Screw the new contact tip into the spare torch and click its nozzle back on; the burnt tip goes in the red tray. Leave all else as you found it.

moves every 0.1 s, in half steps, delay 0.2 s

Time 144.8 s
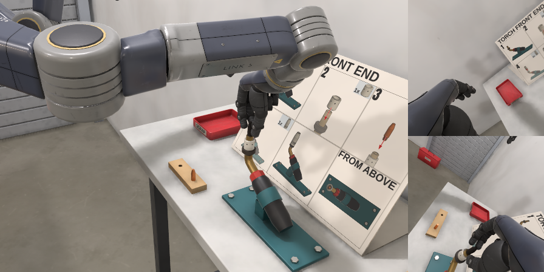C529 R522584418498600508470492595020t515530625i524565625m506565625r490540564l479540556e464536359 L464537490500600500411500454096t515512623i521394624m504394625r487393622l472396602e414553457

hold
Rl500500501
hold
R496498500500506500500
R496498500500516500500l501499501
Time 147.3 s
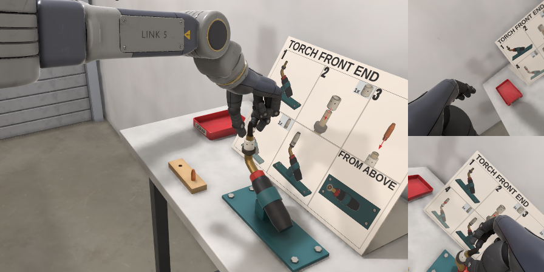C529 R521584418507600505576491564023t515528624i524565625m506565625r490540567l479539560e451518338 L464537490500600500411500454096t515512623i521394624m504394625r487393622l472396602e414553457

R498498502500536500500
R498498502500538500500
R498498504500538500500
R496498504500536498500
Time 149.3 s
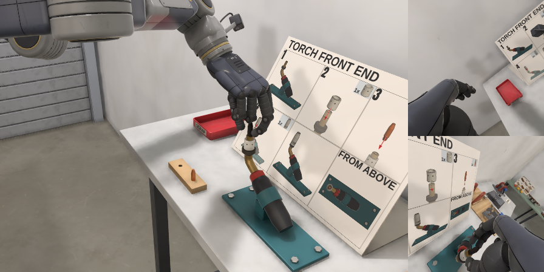C529 R521584418507600494574491434023t515528624i524565625m506565625r490540567l479539560e467519369 L464537490500600500411500454096t515512623i521394624m504394625r487393622l472396602e414553457

R498500502500536500500
R498498502500534500500e506510540
R496498502500528500500
R496498500498520500500
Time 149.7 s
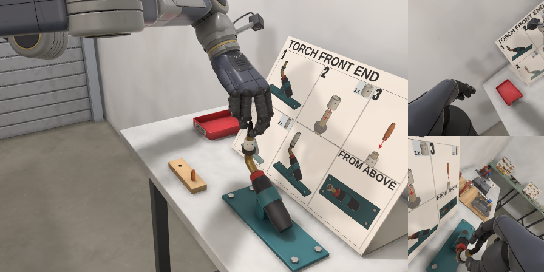C529 R521584419505600493553491416023t515528624i524565625m506565625r490540567l479539560e469520378 L464537490500600500411500454096t515512623i521394624m504394625r487393622l472396602e414553457

R496500500498510500500
hold
R498498500
hold
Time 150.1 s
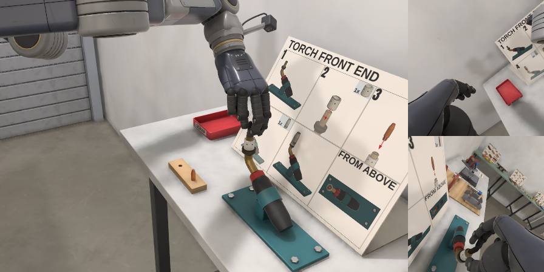C529 R521585419503600491539491408023t515528624i524565625m506565625r490540567l479539560e469521383 L464537490500600500411500454096t515512623i521394624m504394625r487393622l472396602e413553457

Rt500504500i500496500m500496500
Rt500505500i500495500m500495500
R498496500t500505500i500495500m500495500
Rt500504500i500495500m500495500
Rt500504500i500495500m500495500
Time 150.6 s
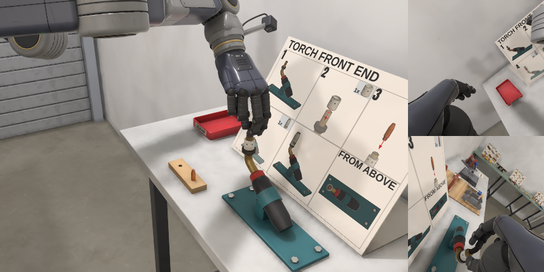C529 R521585419503600491539491408019t515530624i524563625m506563625r490540567l479539560e469521383 L464537490500600500411500454096t515512623i521394624m504394625r487393622l472396602e413553457

Rt500504500i500495500m500495500
Rt500504500i500495500m500500499
Rt500504500i500494500m500501500
hold
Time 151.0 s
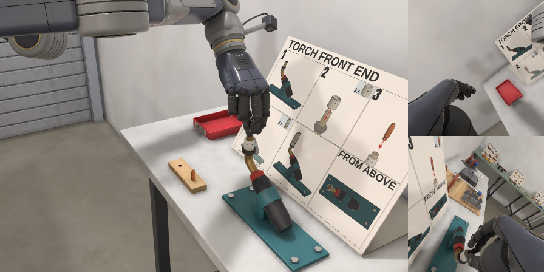C529 R522584418503600491539491408008t515535624i524557626m506558626r490540567l479539560e469521383 L464537490500600500411500454096t515512623i521394624m504394625r487393622l472396602e413553457

Rt500503499i499499499m500495499r500500499
Rt500506497i498498498m500493497r500500497l500500498
Rm499493497l501500497
Rt500507497m499493497r500500497
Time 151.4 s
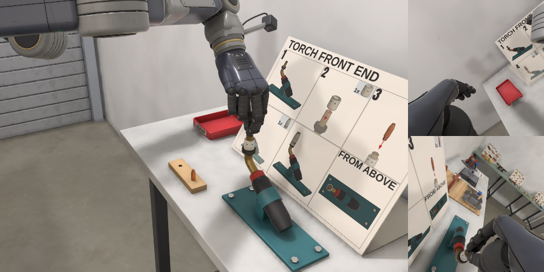C529 R521584419503600491539491408002t515538625i524551626m506559626r490540566l479539560e469521383 L464537490500600500411500454096t515512623i521394624m504394625r487393622l472396602e413553457

R496498500t501508497i500498499r500500497l501501497
Rr500500497
Rr500500497l500500498
Rr500500497l500500498
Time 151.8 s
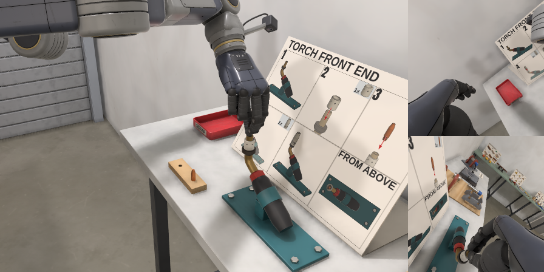C529 R522584419503600491539491408000t515539623i523551624m506557625r490540563l479539556e469521383 L464537490500600500411500454096t515512623i521394624m504394625r487393622l472396602e413553457

Rt500508497l500500498
Rt500509497r500501497l500501498
R496498500500494500500m500494497l500501498
R496498500500484500500
R496496500500474500500m500493497r500501499l500501499
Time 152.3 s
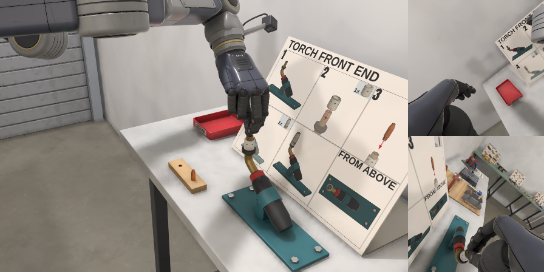C529 R521585419503600491539491408000t516539623i523551624m506556625r490540559l479540553e469521382 L464537490500600500411500454096t515512623i521394624m504394625r487393622l472396602e413553457

R496496500500468500500t500510497
R496496500500464498500e494486468
R496496500502464498500t499510497i499497499r499501499
R496496500500464500500t498510496
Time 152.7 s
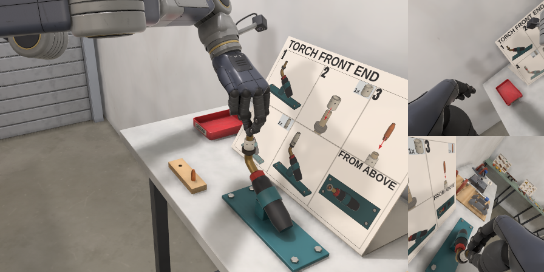C529 R521584418505600492555491417000t516539623i523551624m506556625r490541557l478541551e468520377 L464537490500600500411500454096t515512623i521394624m504394625r487393622l472396602e413553457

R498496500500464500500t498511496r499501499e492488470
R498496500500464500500r500501499
R496496500500464500500
R496496500500464500500
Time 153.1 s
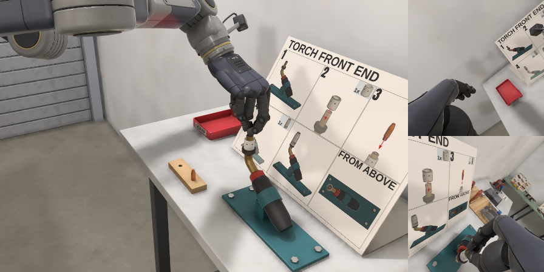C529 R521584418507600494576491435000t516539624i523551624m506556625r490542556l478541551e467517369 L464537490500600500411500454096t515512623i521394624m504394625r487393622l472396602e414553457

R498496498500464500500e486492464
R498496498500464500500
R498496498500464498500
R498496498502464498500
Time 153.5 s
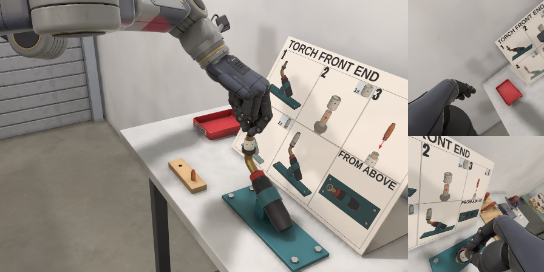C529 R521584418508600496590491458000t516539624i523551624m506556625r490543556l478541551e464515361 L464537490500600500411500454096t515512623i521394624m504394625r487393622l472396602e413553457

R498496498500464500500t497511496i499498499
R498496498500464500500
R498496498500464500500e482522460
R498496498500464500500
